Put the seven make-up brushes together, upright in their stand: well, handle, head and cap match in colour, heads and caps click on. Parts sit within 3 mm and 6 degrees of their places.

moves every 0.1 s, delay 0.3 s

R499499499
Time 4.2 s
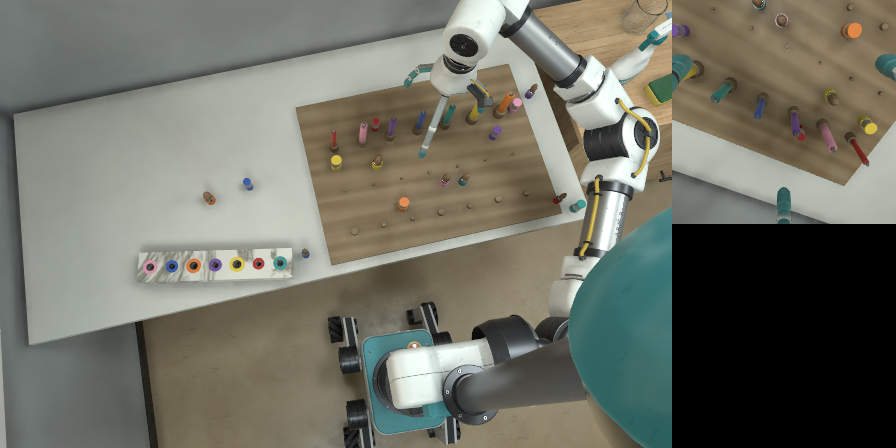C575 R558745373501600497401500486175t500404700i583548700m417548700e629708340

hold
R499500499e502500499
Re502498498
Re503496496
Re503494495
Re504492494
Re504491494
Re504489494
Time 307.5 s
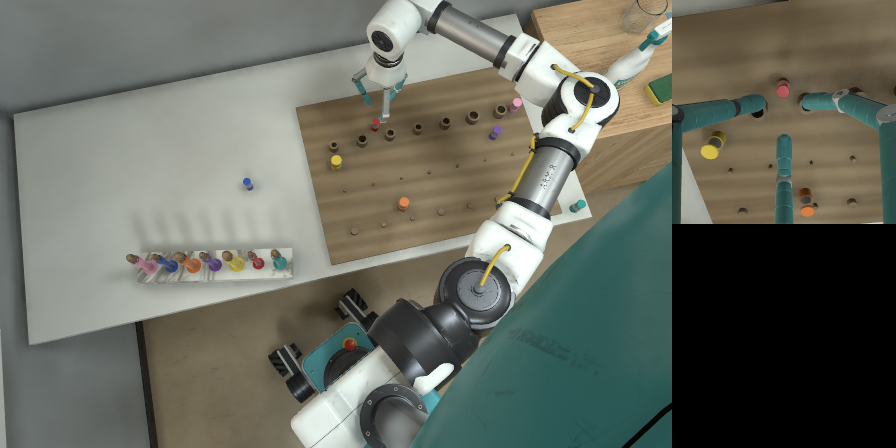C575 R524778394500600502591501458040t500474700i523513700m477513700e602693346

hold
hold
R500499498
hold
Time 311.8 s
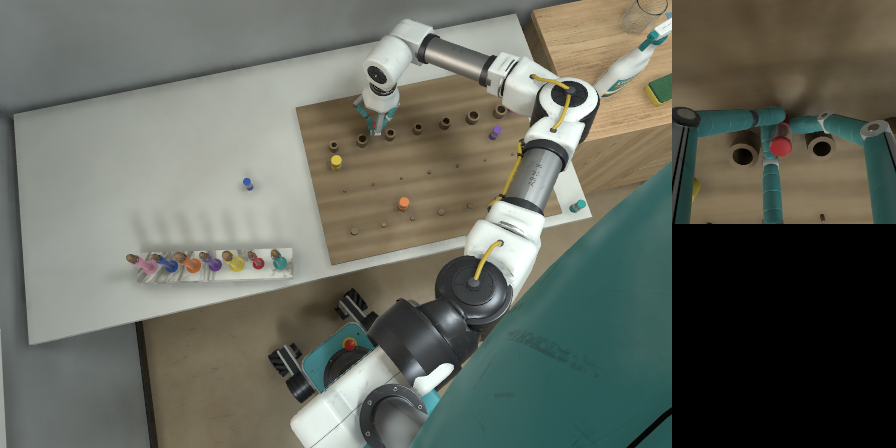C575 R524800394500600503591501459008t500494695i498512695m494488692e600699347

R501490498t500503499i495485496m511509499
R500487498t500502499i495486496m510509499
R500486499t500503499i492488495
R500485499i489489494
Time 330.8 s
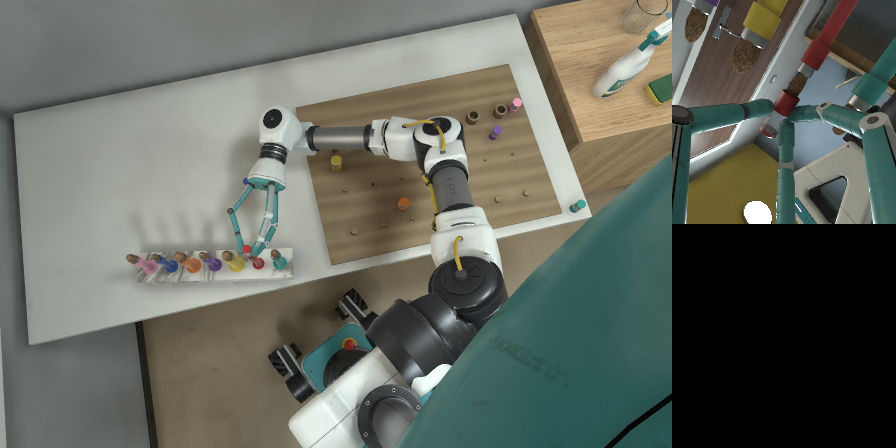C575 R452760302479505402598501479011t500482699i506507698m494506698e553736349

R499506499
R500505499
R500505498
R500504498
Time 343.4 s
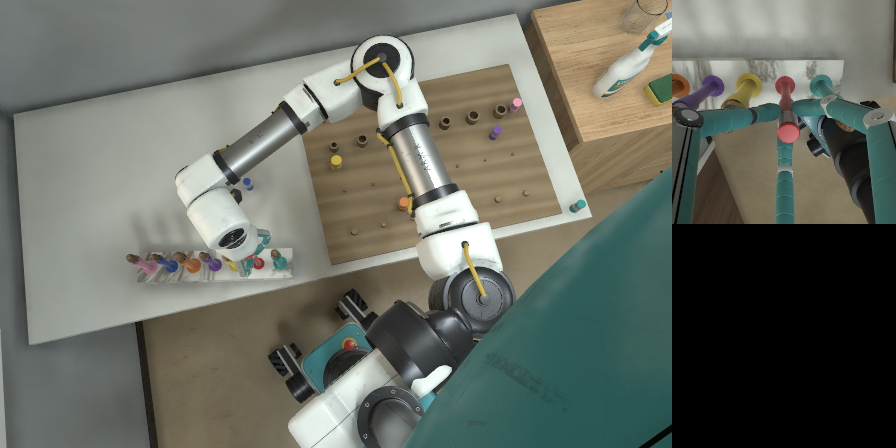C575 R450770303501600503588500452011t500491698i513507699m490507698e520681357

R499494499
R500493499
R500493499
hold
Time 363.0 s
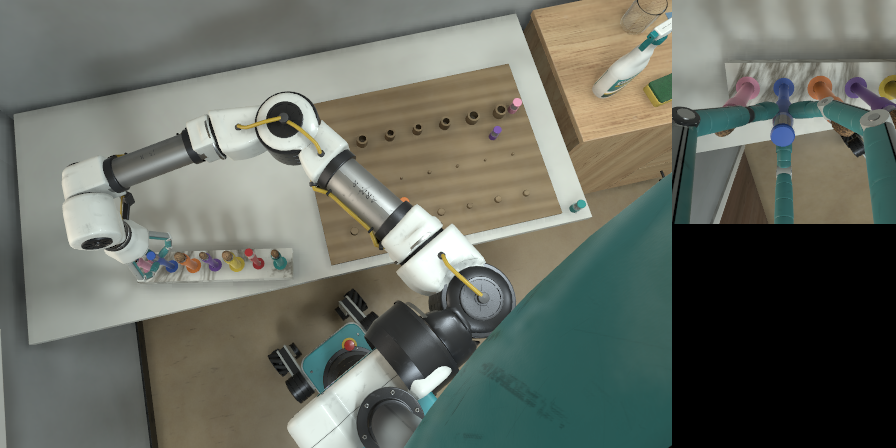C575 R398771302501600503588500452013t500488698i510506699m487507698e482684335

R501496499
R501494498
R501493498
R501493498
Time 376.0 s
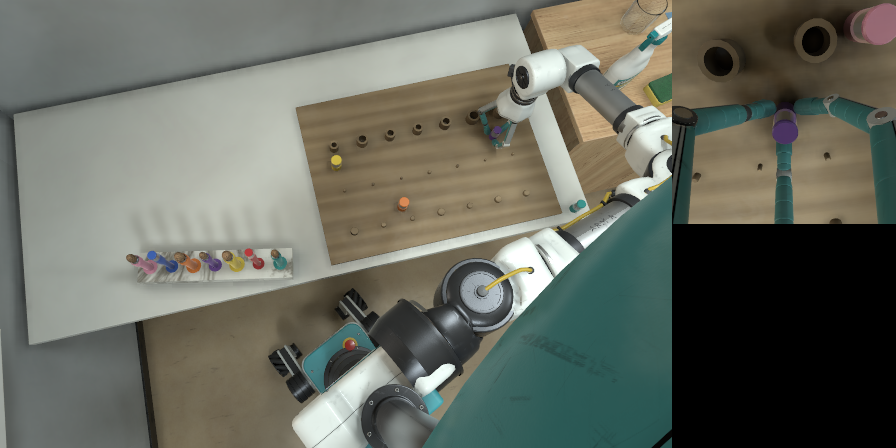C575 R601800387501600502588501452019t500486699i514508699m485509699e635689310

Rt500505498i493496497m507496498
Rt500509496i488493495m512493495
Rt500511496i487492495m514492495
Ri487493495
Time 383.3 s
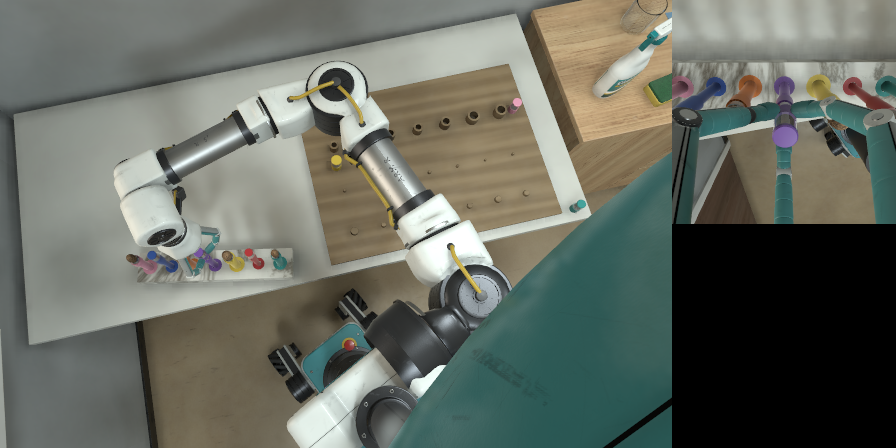C575 R424767303501600503588501452014t500489699i511507699m486508699e502687350

Rt499510497i485493495m519490493
R499500499t499510496m519490492
Rt499510496i485492494
R500501499t499510497
R500501499t499510497m518490493
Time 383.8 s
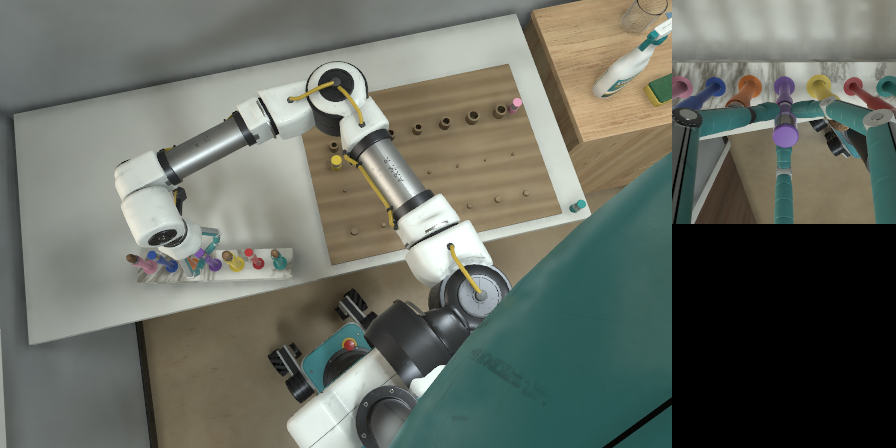C575 R424767303501600503588501452014t500489699i511507699m486508699e502688350

R500501499t499510497i484493494
R500502499
hold
R500502498
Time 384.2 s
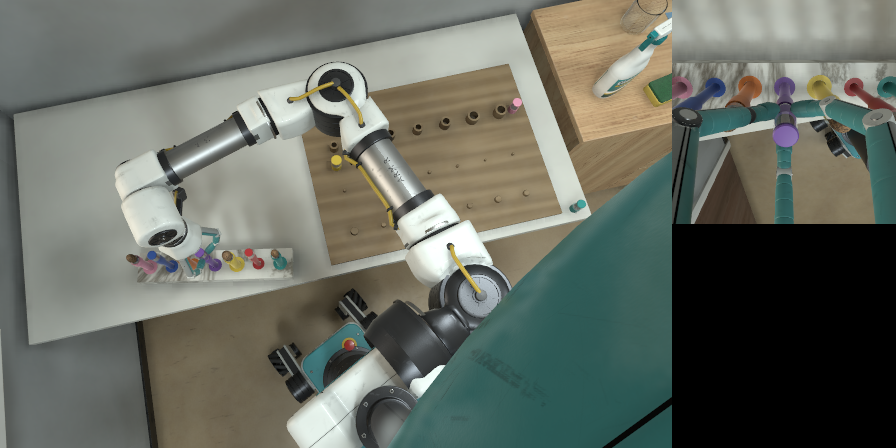C575 R424768303501600503588501452014t500489699i511507699m486508698e502688350

R500502498
R499503498
R499503499
R499503499
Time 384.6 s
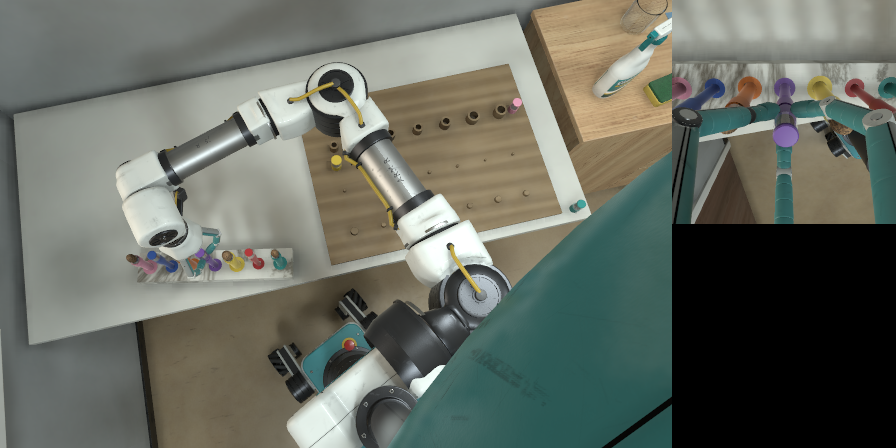C575 R424769303501600503588501452014t500489699i511507699m486508698e502688350

R500503499
R501504498
R501504498
R501504498
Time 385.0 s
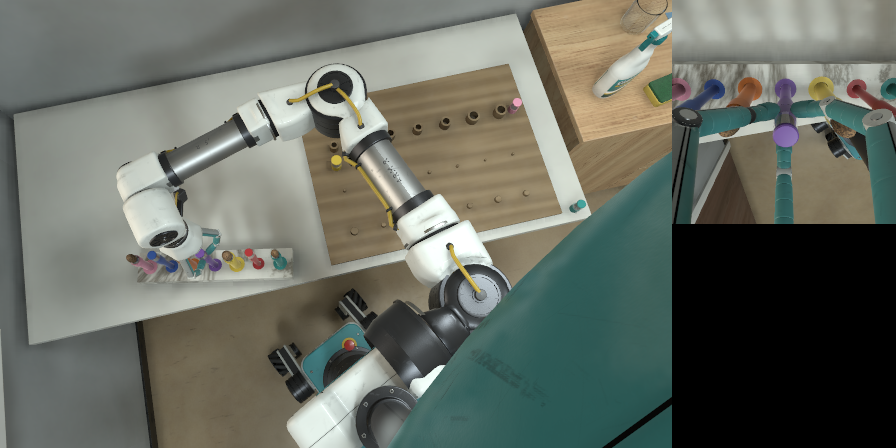C575 R424770303501600503588501452014t500489699i511507699m486508698e501689349

R500505499
R500505499
hold
R501505499
hold
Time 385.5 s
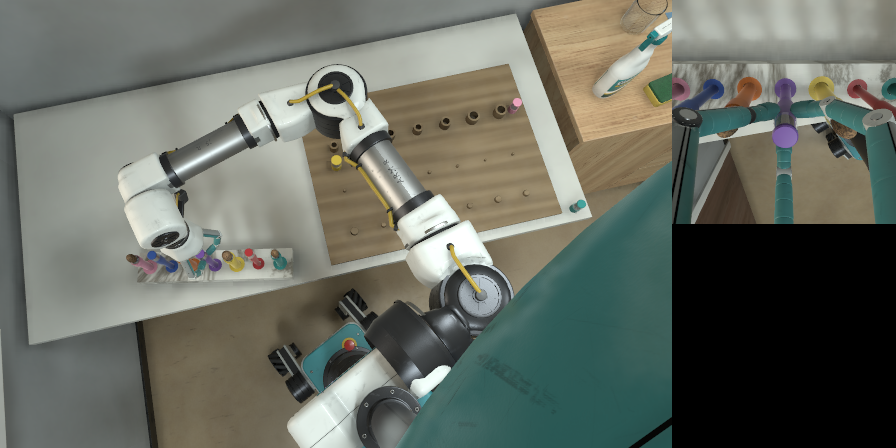C575 R424771303501600503588501452013t500489699i511507698m486508698e501689349

hold
R501502499
R501500499
R501498499
R501497498
R501495498t499510497i486493495m518491493
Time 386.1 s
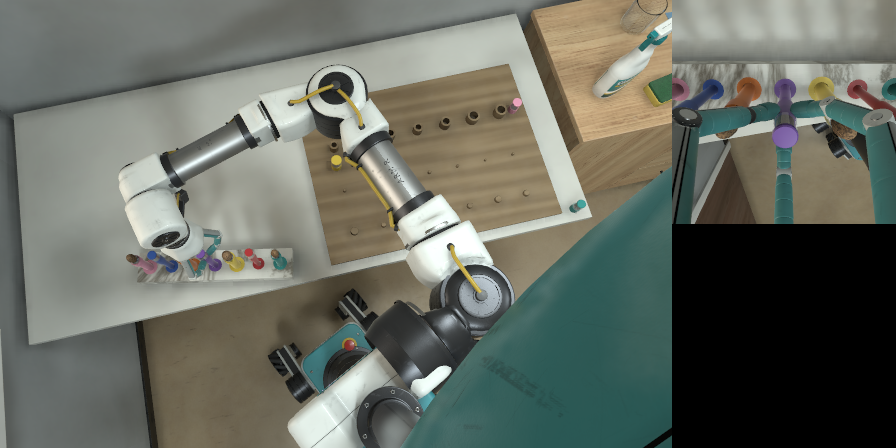C575 R424771303501600503588501452013t500489699i511507699m486508698e502689349

R500494498
R499492499
R499493499
R499494499
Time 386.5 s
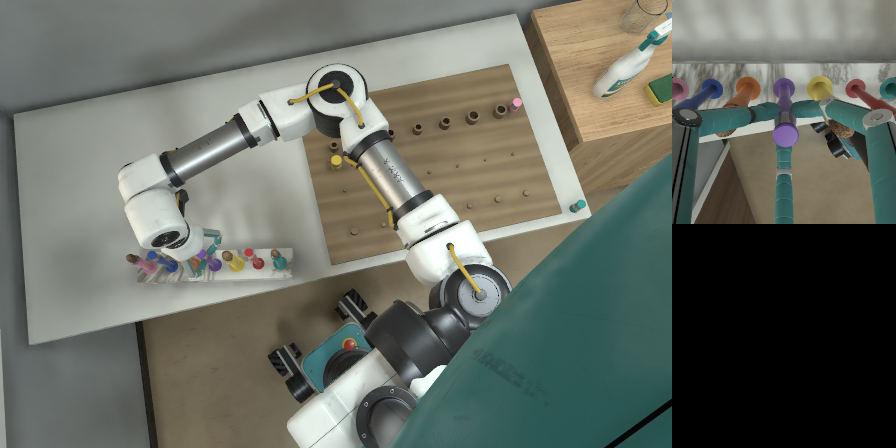C575 R424770303501600503588501452014t500489699i511507699m487508698e502689350

hold
hold
R500499498
hold
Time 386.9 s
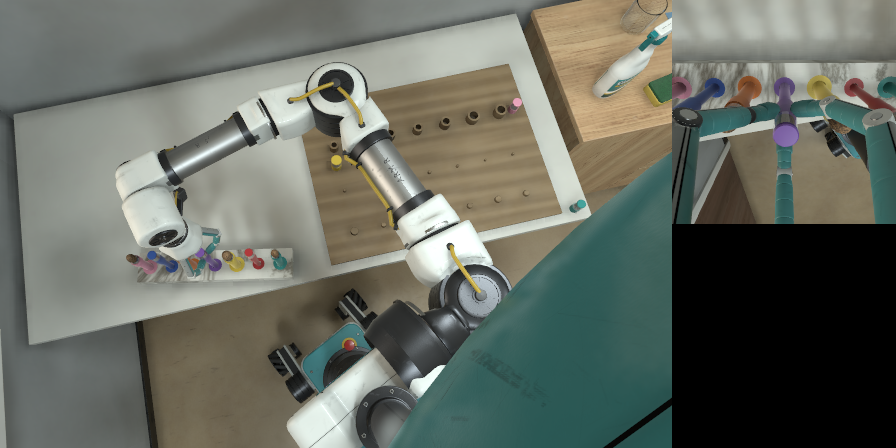C575 R424768303501600503588501452014t500489699i511507699m487508698e502688350

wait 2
R500500499
R500502499
R500503499t499510497i485494495m518489493
R500504498
R500504498
R500503498
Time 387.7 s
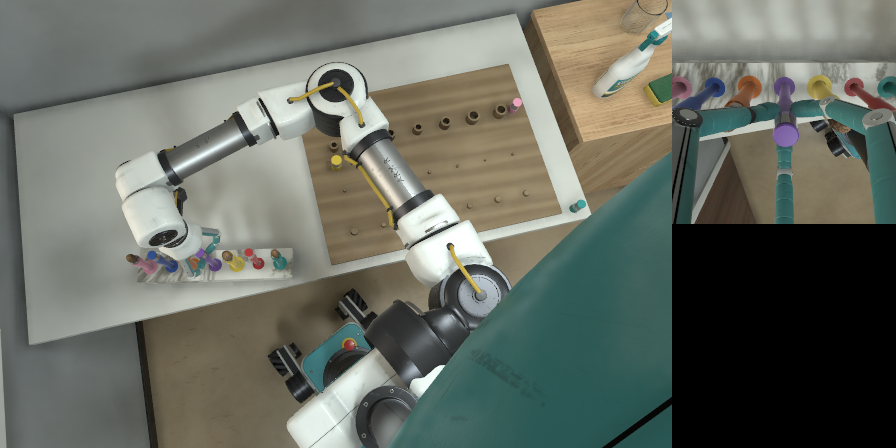C575 R424768303501600503588501452014t500489699i511507699m487508698e502688350

R500503498
hold
R500501498
hold
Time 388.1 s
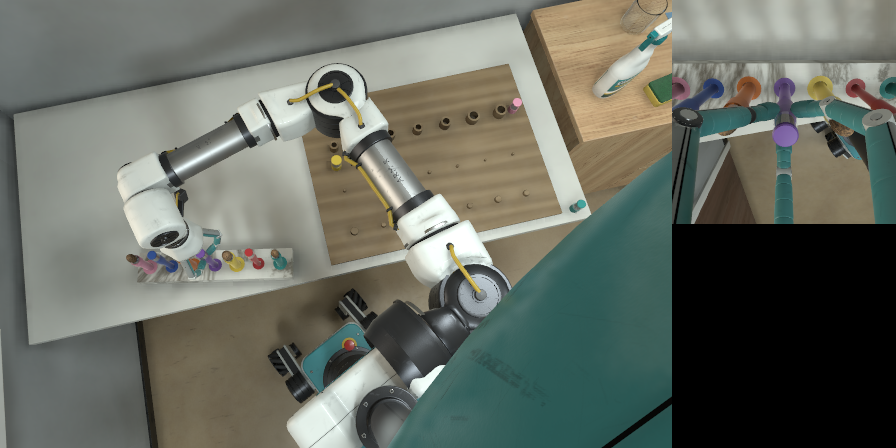C575 R424770303501600503588501452014t500489699i511507699m486508698e502689350

hold
Rt499510496i485494494m518491493
Rt499508497i489495496m514493495
Rt500503499i496498499m505498499
Rt500499500i501500500m499500500
Rt500498500m499500500
Rt500498500i502501500m499500500
Rt500498500i502501500m498501500
Rt500493500i505503500m495503500
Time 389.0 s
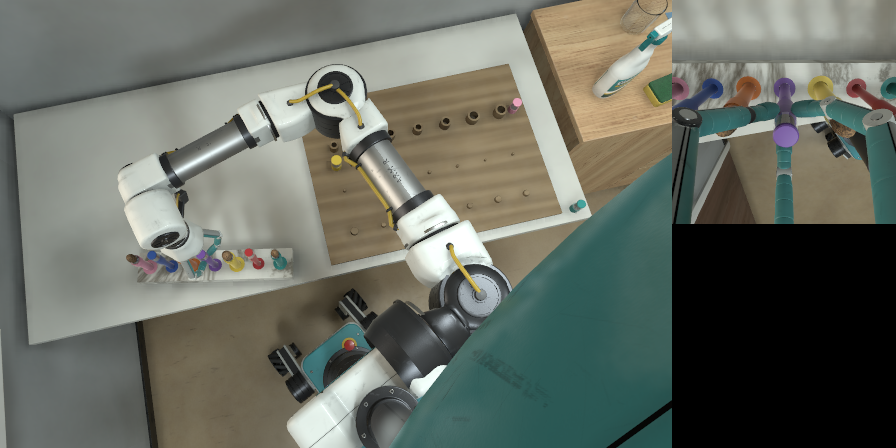C575 R424770303501600503588501452018t500487699i513508699m484509699e502689349

Rt500488500i509505500m491506500
Rm493504500
Rm497502500
Rm501499500
R500497499
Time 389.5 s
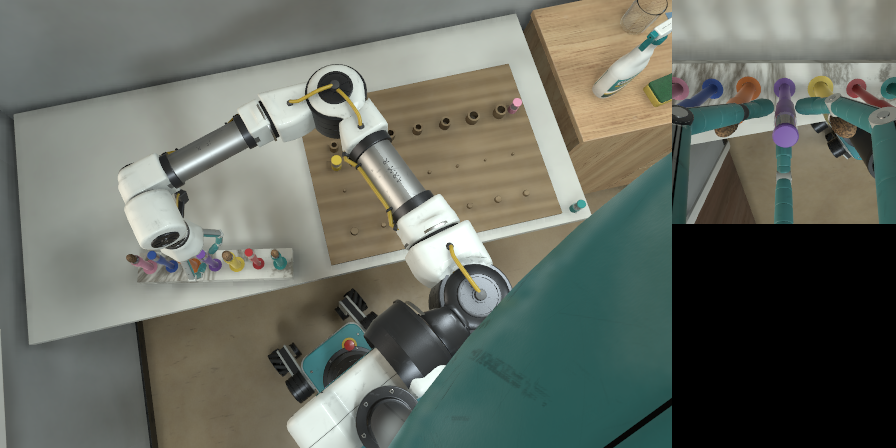C575 R424771303501600503588501452035t500477699i520512699m478513699e502689349

R500494499
R499491499
R499488498
R499486498
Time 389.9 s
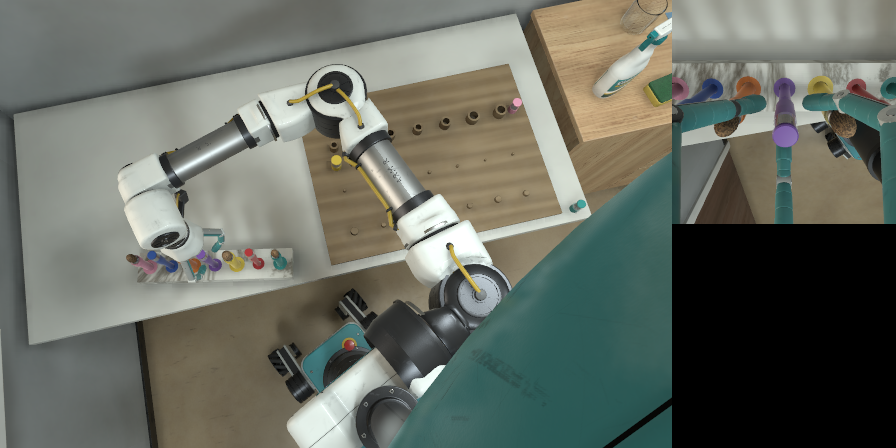C575 R424770303501600503588501452039t500474699i522513699m477513699e502689349

R500484498
R500482498
R500482498
R500482498
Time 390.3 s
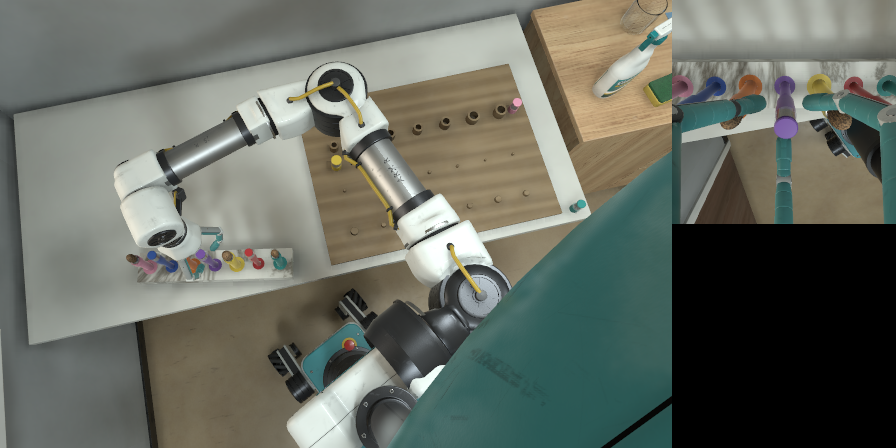C575 R424766303501600503588501452039t500474699i522513699m477513699e502687349

R501483498
R500487498
hold
hold
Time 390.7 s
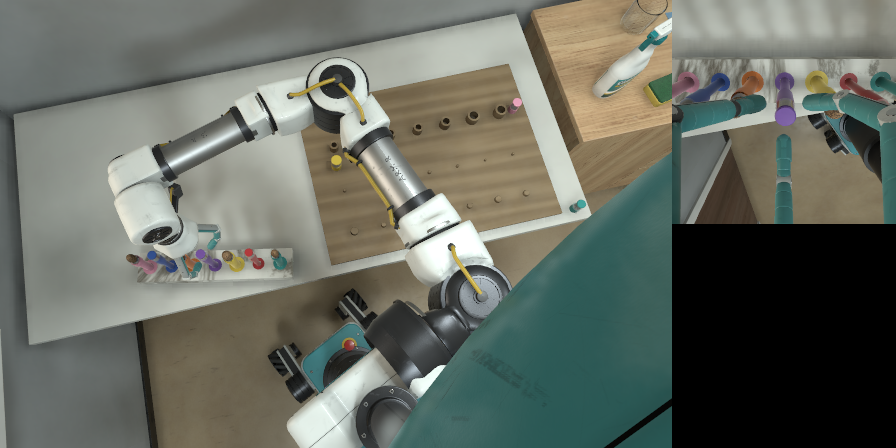C575 R424760303501600503588501452039t500474699i522513699m477513699e502684349

hold
R502492500
R505486503
R513481510
R523483518
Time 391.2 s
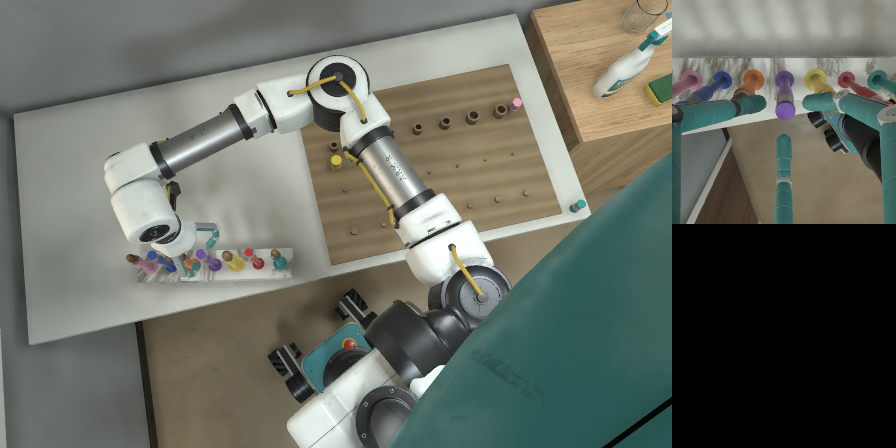C575 R424758303501600503588501452039t500474699i522513699m477513699e502683349

R535489527
R544496534t500497500i502501500m498501500
R549500538500501499500
R550501540e561501520
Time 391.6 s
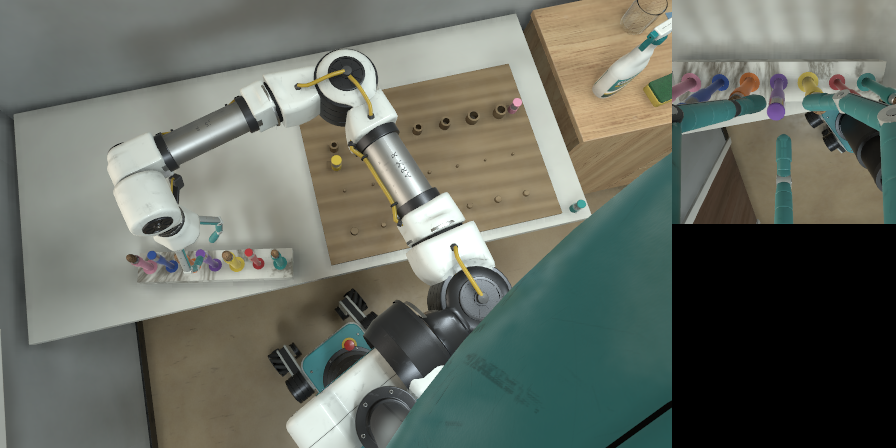C575 R429753307501600503588501452039t500474699i522513699m477513699e510680353

R550502539500502499500
R550502539
R550501539
R550500540500501500500
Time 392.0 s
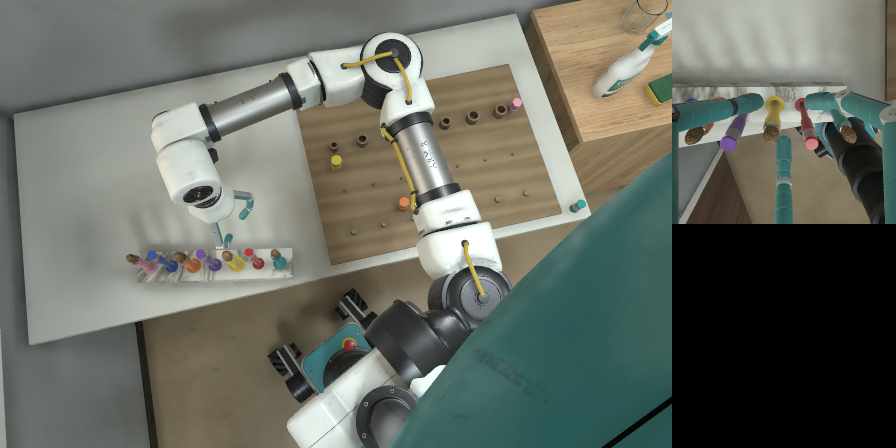C575 R446753320501600503587501451044t500472699i524514699m476514699e530681360

R551500540
R551501540500502499500e568503497
R553502538
R555502536
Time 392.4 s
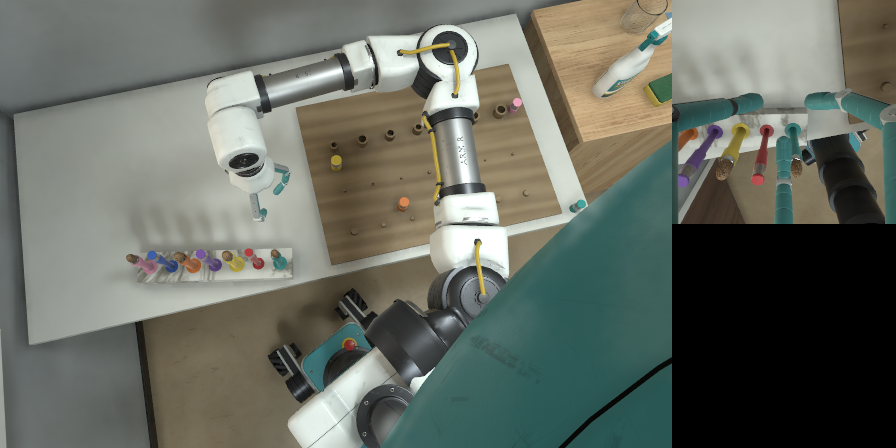C575 R464754334500600503586501450044t500472699i524514699m476514699e553682362

R558504531501501500500
R560503527
R562502522500502500500
R564502517
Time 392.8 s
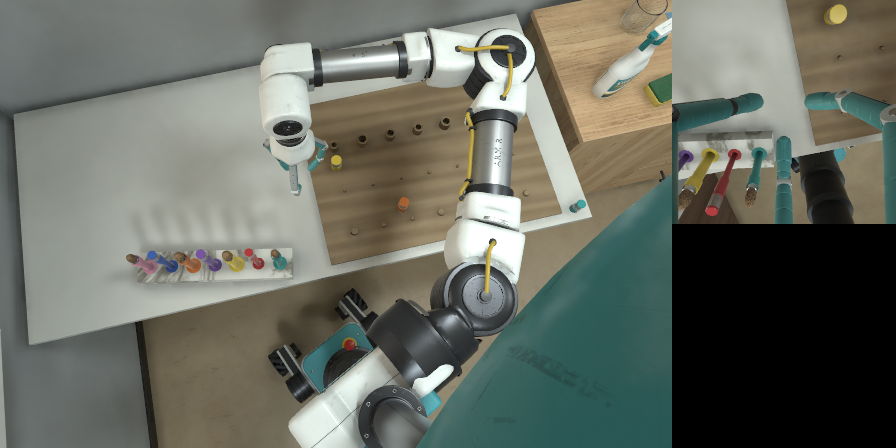C575 R483755347501600503586500448044t500472699i524514699m476514699e576684358

R564504513
R564505510500501499500
R563505510
R563503510500502499500e556507456
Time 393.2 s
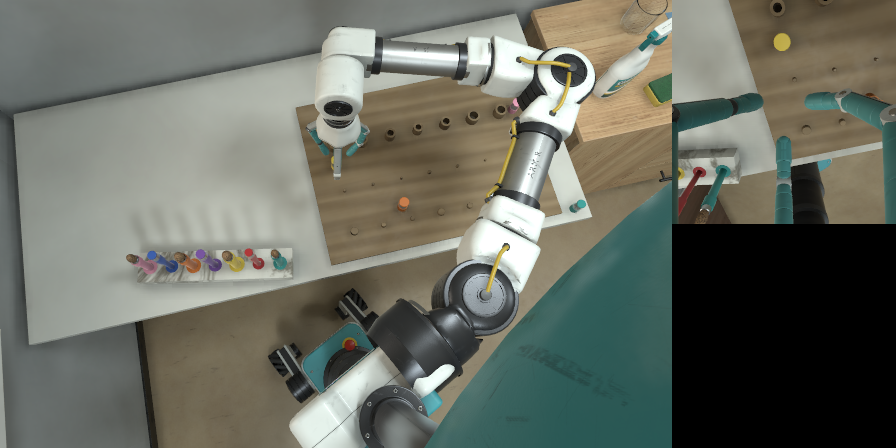C575 R504756354500600502585501447044t500472699i524514699m476514699e599685348

R562503510
R563503509
R564503510501501500500e545505449
R565503510501502500500
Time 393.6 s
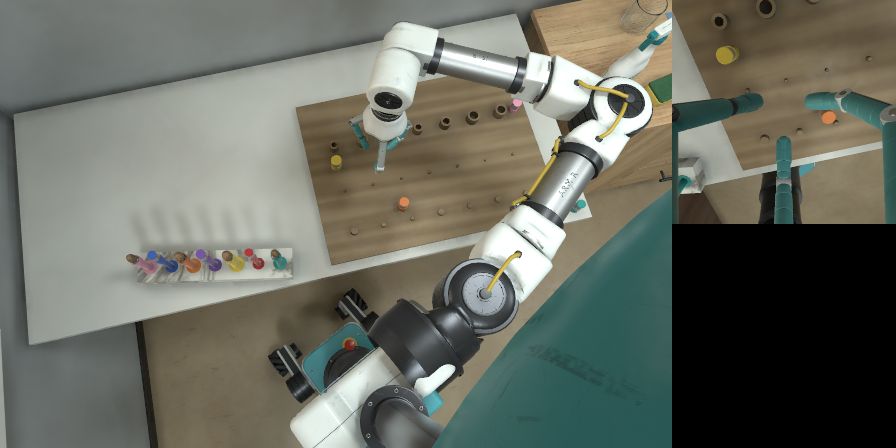C575 R526758358501600502584501446044t500472699i524514699m476514699e618687334

R566503510e537506448
R565503509
R565504507500501499500
R566505505e524504451
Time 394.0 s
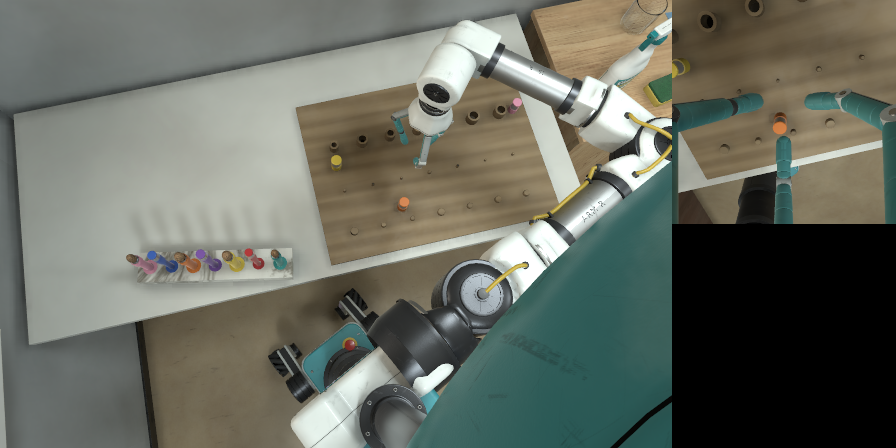C575 R549759361500600503583501444044t500472699i524514699m476514699e632688316

R566504502500502499500
R564503498
R564503493500502500500e515503452
R564502488
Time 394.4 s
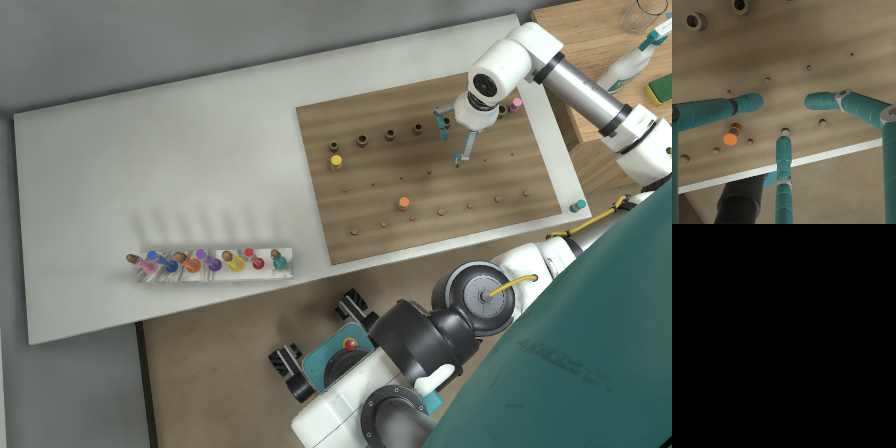C575 R572761364501600503582501443044t500472699i524514699m476514699e640689299

R563502482e511504449
R562501477500501499500
R560500475e506502451
R559499475500502499500
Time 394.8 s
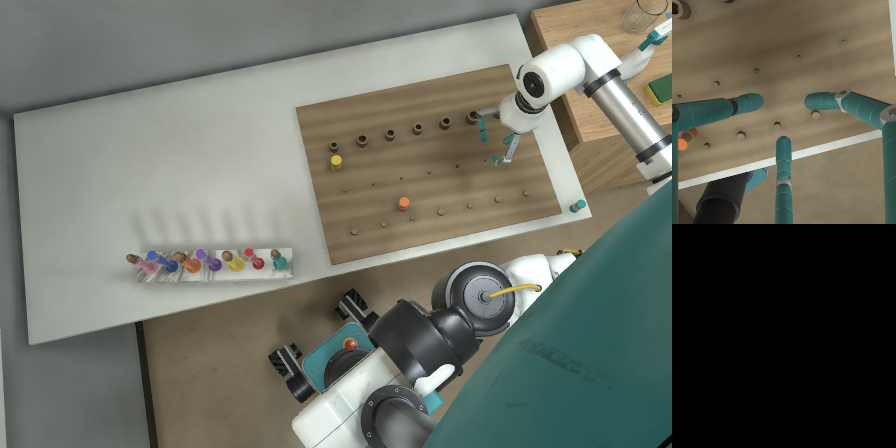C575 R594763361500600502581501442044t500472699i524514699m476514699e645690281

R558498475e501502457
R559498475500502500500
R559499474
R558500475e498501468
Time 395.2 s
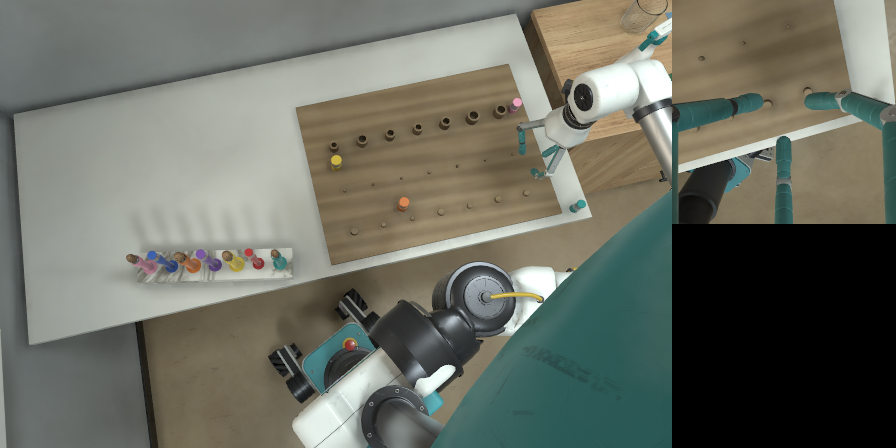C575 R615763353501600502580501440044t500472699i524514699m476514699e646690264

R556508475500501499500
R553518478e497509478
R542535482500502499500
R528547489e498521495
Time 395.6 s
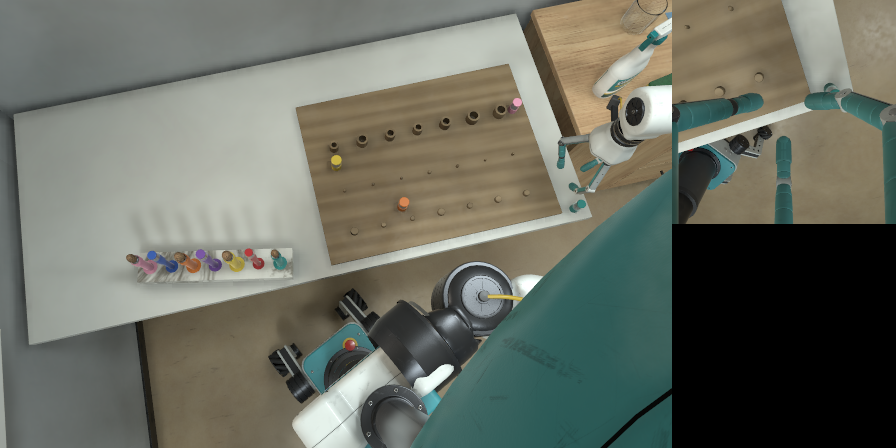C575 R635763344500600503579501439044t500472699i524514699m476514699e645690251

R513550494
R504546498
R499536499
R498526500e499516506
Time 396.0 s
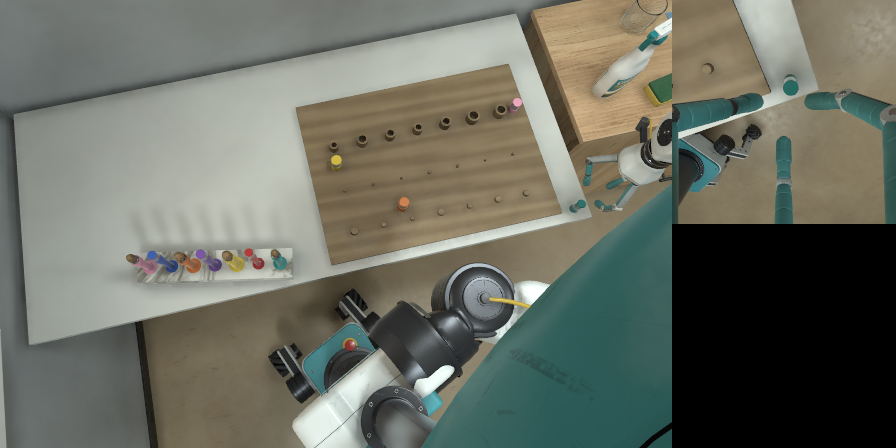C575 R649775337500600502578501438044t500472699i524514699m475514699e644695246

R498515500500500500500
hold
hold
hold
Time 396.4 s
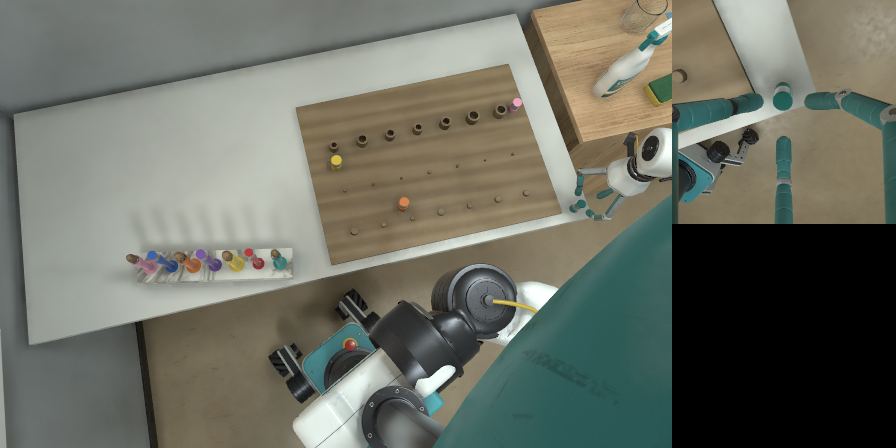C575 R650788337501600502578501438044t500472699i524514699m475514699e643700247

hold
hold
hold
R498498501
hold
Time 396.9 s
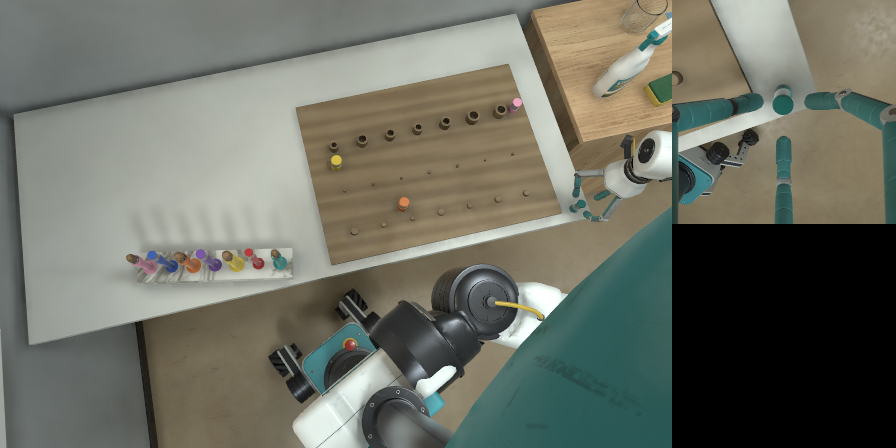C575 R650789337500600502578501438044t500472699i524514699m475514699e643700247

hold
R498500501
R498502501500500499500
R497505501
R497508501
R498509501
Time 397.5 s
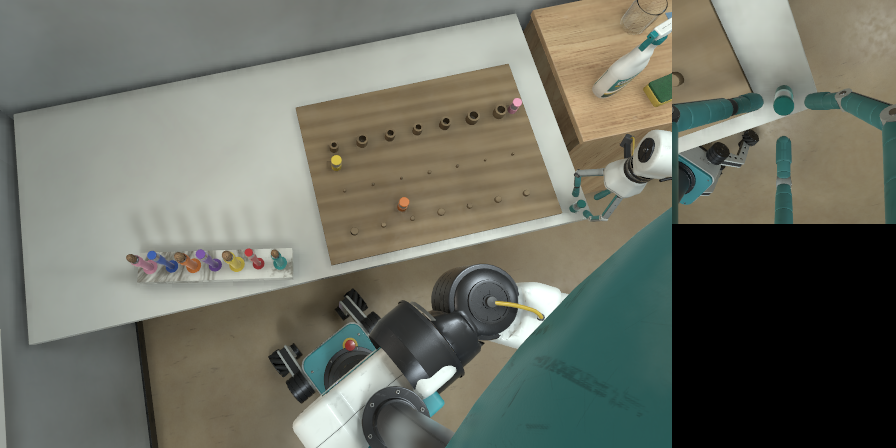C575 R649789338501600502578501438044t500472699i524514699m475514699e643700247

R499509500e501499507
R499509500e502494507
R499508500e503491508
R498509500e502492508
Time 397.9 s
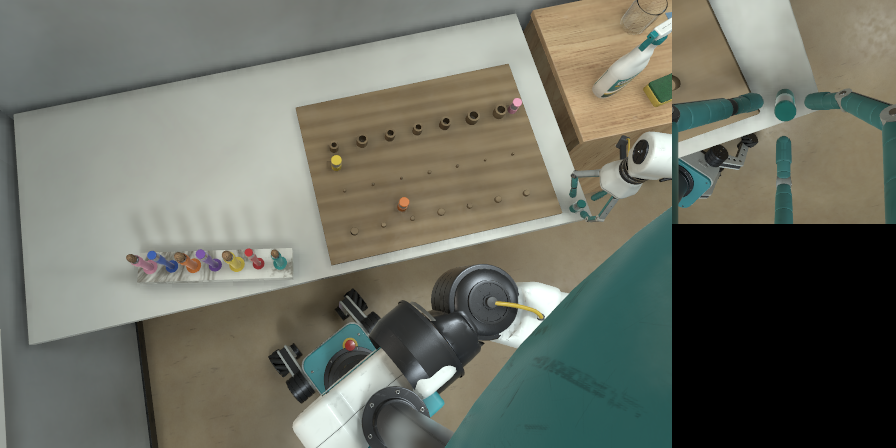C575 R649793338501600502578501438044t500472699i524514699m475514699e643701248

R498507501e502493508
R499507500e502493508
R499509499e502494509
R499509500e502495509
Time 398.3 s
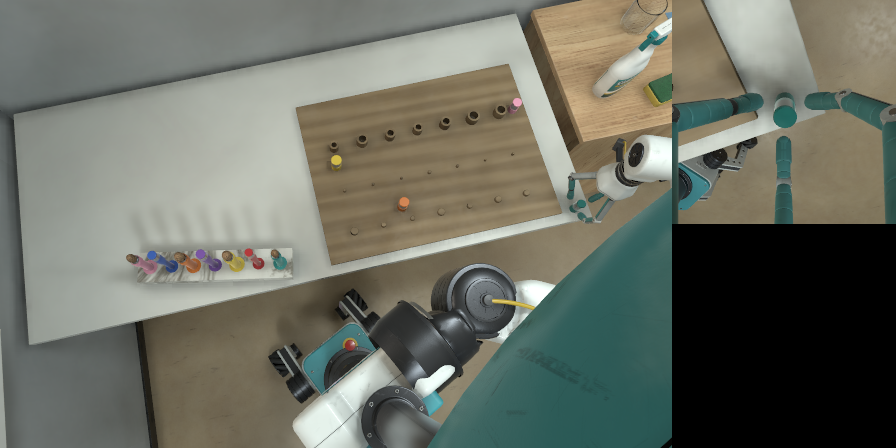C575 R649796338501600502578501438044t500472699i524514699m475514699e644697250

R499509500
R499509499
R499509499
R498507500
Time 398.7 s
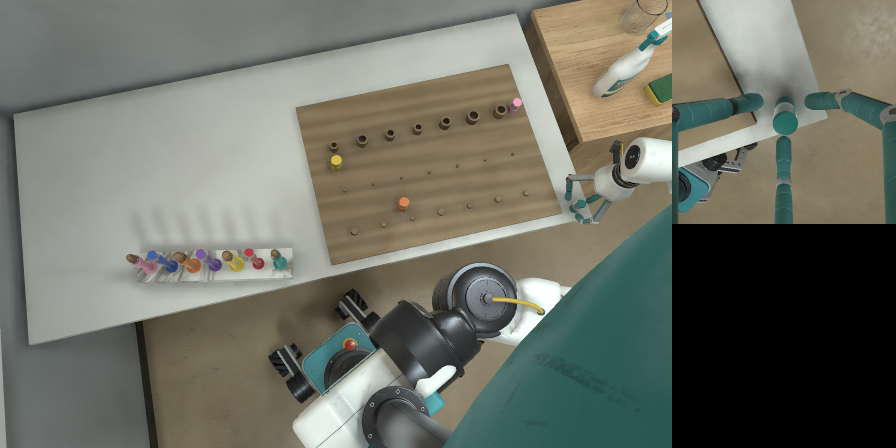C575 R649799338501600502578500438044t500472699i524514699m475514699e645695252

R499505500
Re501491508
hold
hold
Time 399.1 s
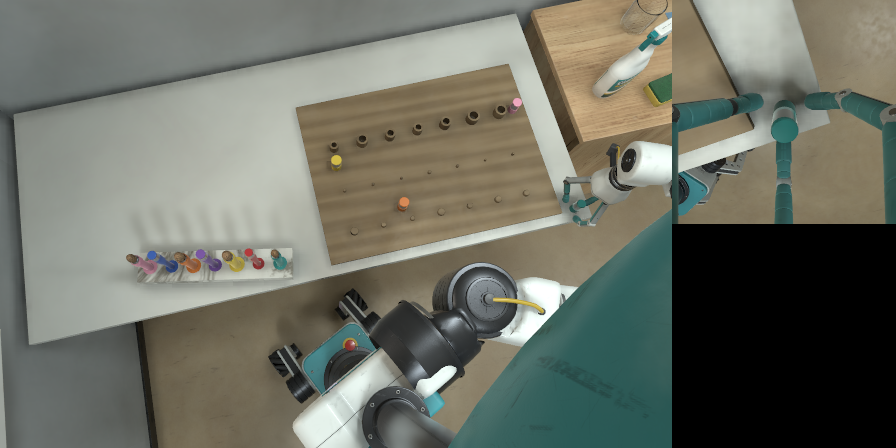C575 R649802338501600502578501438044t500472699i524514699m475514699e645696252

Re500495505
hold
hold
hold
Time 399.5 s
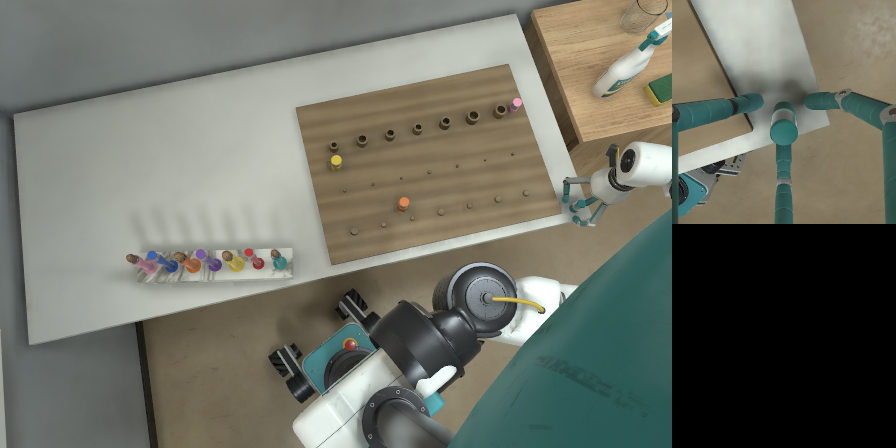C575 R649803338501600502578500438044t500472699i524514699m475514699e645694253

Rt500501500i498498500m502499500
Rt500504500i496497500m504498500
hold
Rt500504500i496498500m504498500
Rt500503500i496498500m503498500
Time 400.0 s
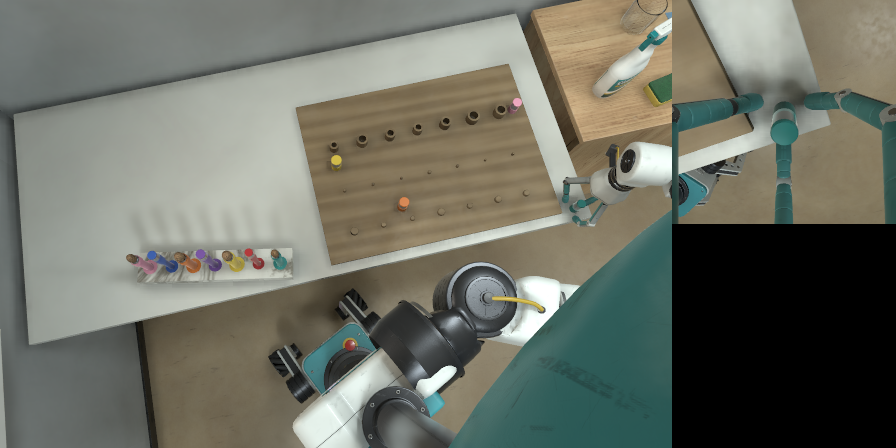C575 R649803338501600502578501438040t500473699i523513699m477513699e645693253

Rt500503500i496498500m503498500
Rt500503500i496498500m503498500
Rt500503500i496498500m503498500
Rt500503500i496498500m503498500
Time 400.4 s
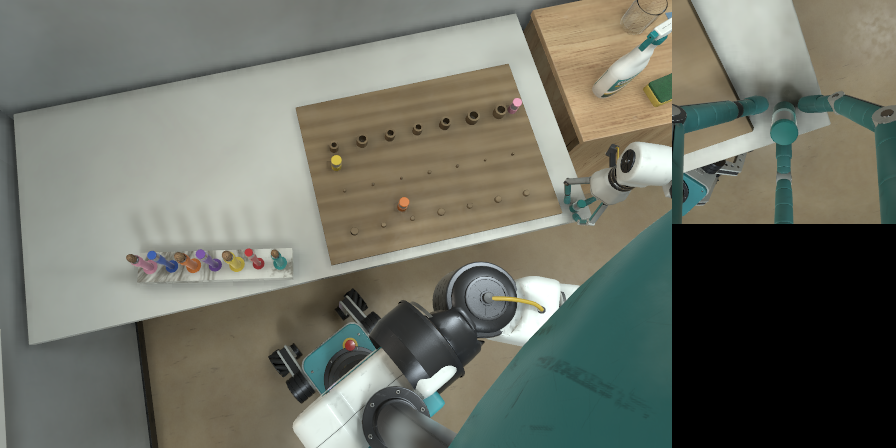C575 R649803338501600502578501438030t500478699i518510699m482510699e645693253

Rt500503500i496498500m503498500
Rt500503500i496498500m503498500
Rt500503500i496498500m503498500
Rt500499500i500499500m500501500
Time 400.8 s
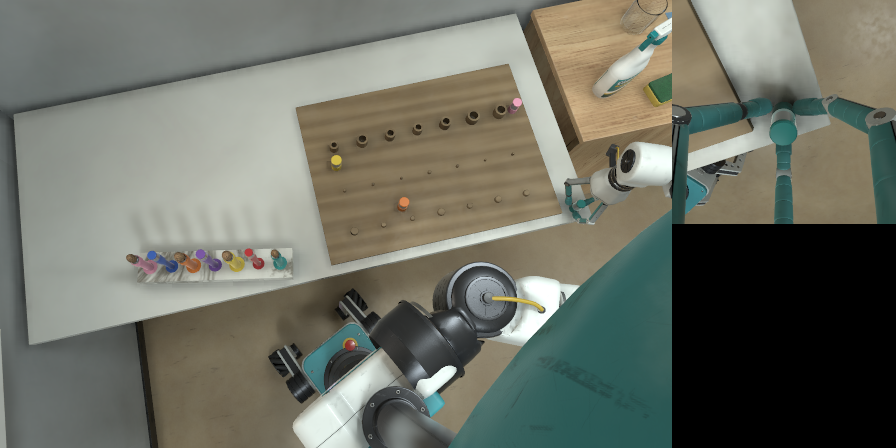C575 R649803338501600502578501438021t500482699i513508699m485508699e645693253

Rt500502499i495497498m505498498
Rt500507498i490494496m510495497
Rt500509497i489493495m511493496
Rt500507498i492495497m507495498
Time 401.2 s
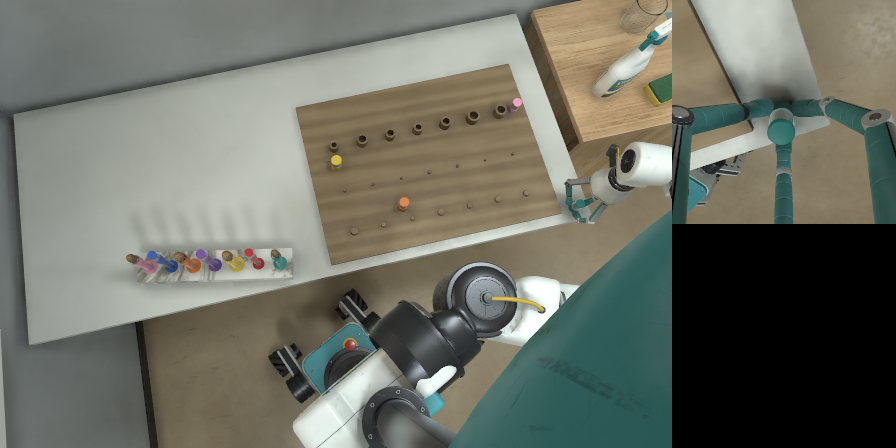C575 R649803338501600502578501438019t500482699i512507700m486508699e645693253

hold
Rt500507498m508495497
R498497500i492494497
R498494500m509494497
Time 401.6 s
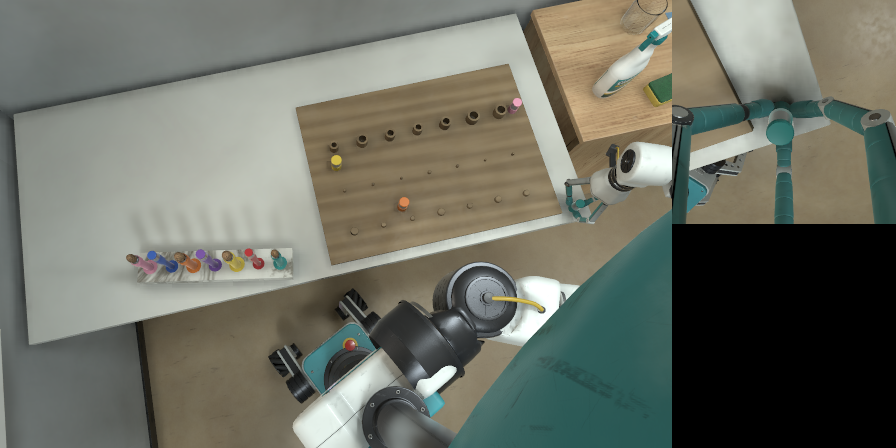C575 R649803338501600502578501438016t500483699i510507699m487507699e645693253

R498490500i491493496
R499487500t500508498
R499484500m509494496
R499481500
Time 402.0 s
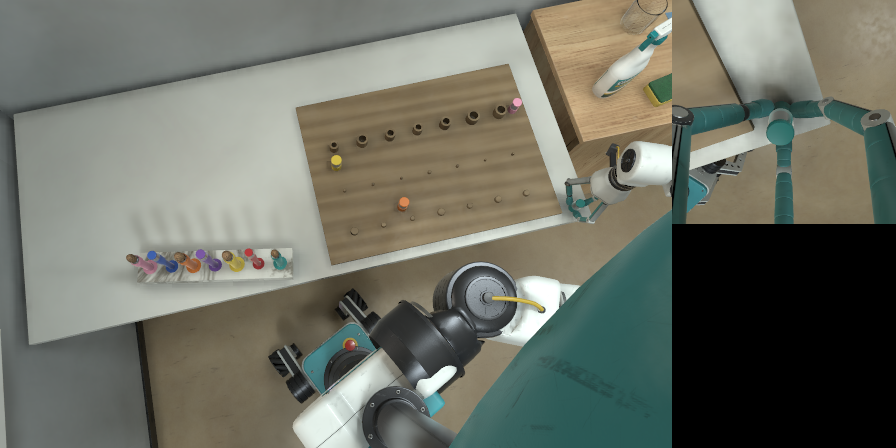C575 R649801338501600502578500438016t500483699i510506699m488507699e645693253

R498479500i490493496m510493496
R498477500t500509497
R497471501
R493464503i490492496e500488500
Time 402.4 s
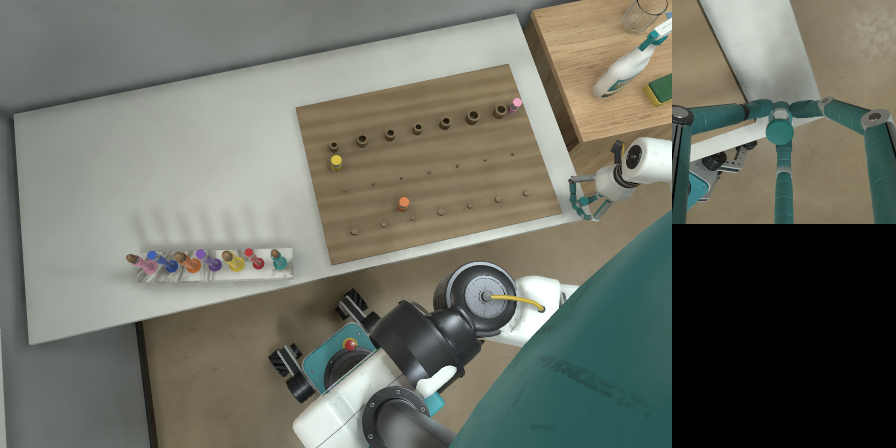C575 R649796338501600502578500438016t500483699i510506699m488507699e645690252

R480460508t500510497
R465462513i489492495m510492496
R452469519e502490520
R444477522
